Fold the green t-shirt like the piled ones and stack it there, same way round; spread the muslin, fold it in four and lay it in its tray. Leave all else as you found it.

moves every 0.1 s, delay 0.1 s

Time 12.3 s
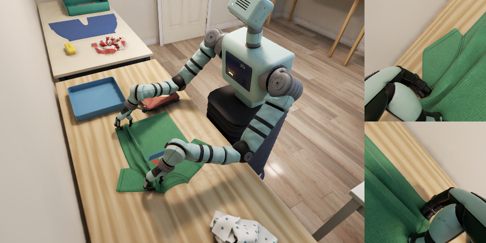C544 R429707457500600500413500451032t512515605i518559605m503560605e496683522 L474707375500600500587500549031t512486604i518443605m504442605e565682400

Rt500505500i500495500m500496500 L501501500t500495500i500504500m500504500
Rt500505500i500495500m500495500 Lt500495500i500504500m500504500
Rt500506500i500495500m500495500 Lt500495500i500504500m500504500
R501502501t500506500i500495500m500496500 Lt500494500i500504500m500504500
Rt500506500i500495500m500495500 Lt500494500i500504500m500504500
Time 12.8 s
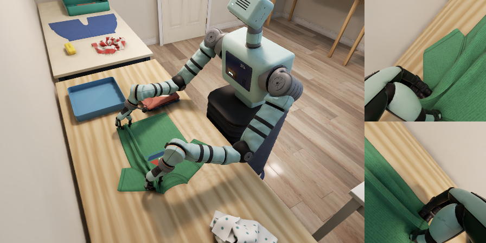C544 R429707457500600500413500451020t512520605i518552606m503553605e496683522 L474707375500600500587500548021t513482605i518448605m504448605e565682400

Rt500507500i500494500m500495500 L500502500t500494500i500504500m500504500
Rt500507499i500494499m500495500 Lt500494500i500505500m500504500
Rt500508499i500493499m500495500 Lt500493500i500505500m500504500
Rt500507499m500495500 L501501500t500493500i500505500m500504500
Ri500495500m500495500 Lt500493500i500505500m500504501
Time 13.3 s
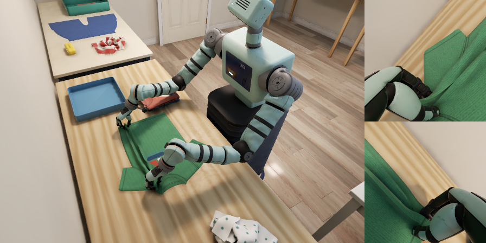C544 R429707457500600500413500451006t512527605i518545605m503546605e496683522 L474707375500600500587500548009t512476605i518454606m504454605e565682400

Rt500501500i500495499m500495500 L500502500t500492499i500506499m500505500
Ri500494499m500495500 Lt500492499i500506498m500505499
Ri500498499m500494499 Lt500496499i500505498m500506499
Rt501511497i499495498m500497498 L501501500t501488497i499506498m500503498
Rt503529489i498485493m501492495 Lt503472488i498516492m500508495
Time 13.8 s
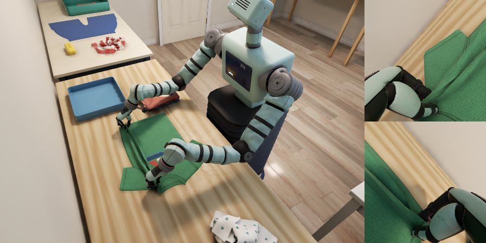C544 R429707457500600500413500451004t512525605i518541605m503542606e496683522 L474707375500600500587500548002t512473605i518458605m504458606e565682400

Rt506542478i497476486m501487492 Lt506460477i496525485m501513491
Rt507545473i497474483m501485491 Lt507457473i497528482m501515491
L501502500
hold
R500503501t507544473i496473482m501484491 Li496528482
Lt507457473m501516491
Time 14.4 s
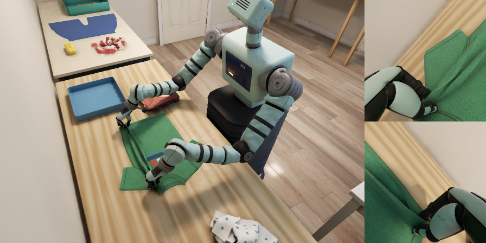C544 R429707457500600500413500451001t512527605i518540605m503542606e496683522 L474707375500600500587500548000t512471605i518459605m503457606e565682400

Ri496472482
Rm501484490
Rt507545472
R500502501 Lm502516490
hold
Rm501483490
R501503501
hold
hold
R500502501
hold
R501503501
hold
hold
R500502501
hold
hold
R501503501
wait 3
R500502501
hold
hold
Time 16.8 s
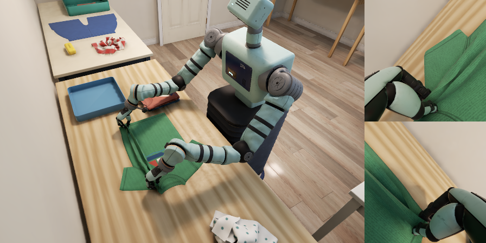C544 R429707457500600500413500451001t512527605i518540605m503541606e496683522 L474707375500600500587500548000t512471605i518459605m503458606e565682400

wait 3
R501502501
R501501501 L501500500
R501498501 L501497500
R500492500500500501500 L501492499
R500483499499500502500 L502482499499500502500
R501475499498499503500 L503474499498500503500
R502470499498499503500 L503471499498499503500
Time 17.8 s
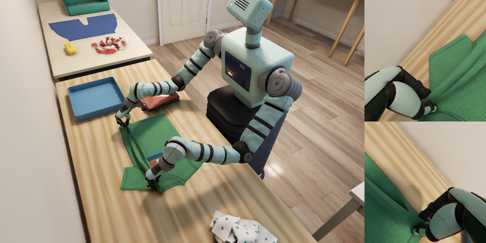C544 R429701456498600499413497451001t512527605i518540605m503542606e496682521 L474701374498600498587503548000t512471605i518459605m503458606e565682399

R501469499498500503500 L502469499499499503500
R500469498498500503500 L502469499499500503500
R500470498499499503500 L502469499498500503500
R501469498499499503500 L502469499498499503500
R501469498498500503500 L502470499498499502500
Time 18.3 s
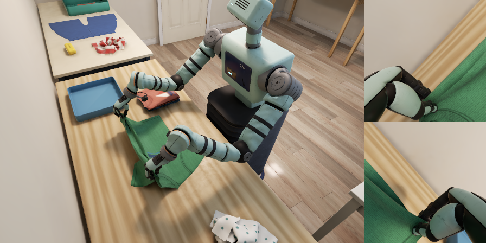C544 R428684454492600496414491450001t512527605i518540605m503542606e493679518 L475684373492600495586510549000t512471605i518459605m503458606e562679398

R501472499498500503500 L502472499499500502500
R500475499499499503500 L502476499499500502500
R500483499 L502482499499499502500
R501489500 L501489500
L501494501
